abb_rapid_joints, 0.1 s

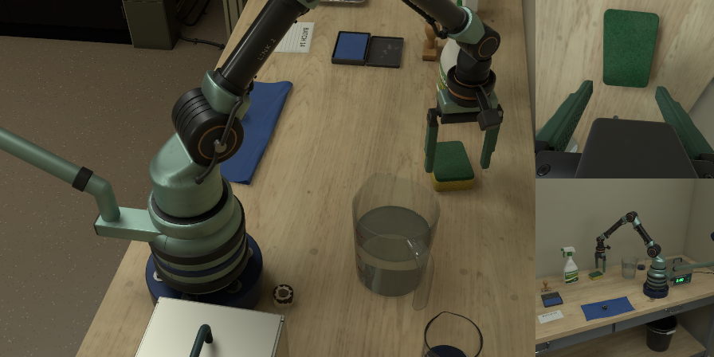R joints 54 36 98 46 -68, 264 -358 62, 0 0 -100, 25 -97 0, 80. Camera -598 -287 825, 70 21 -69, 22 -97 -7
MoveAbsJ [53.6,36.3,98.0,45.7,-68.1], vmax, fine, tool0;
g_MoveTo 80.0;

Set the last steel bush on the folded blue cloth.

MoveAbsJ [53.2,39.5,98.0,42.2,-68.2], vmax, fine, tool0;
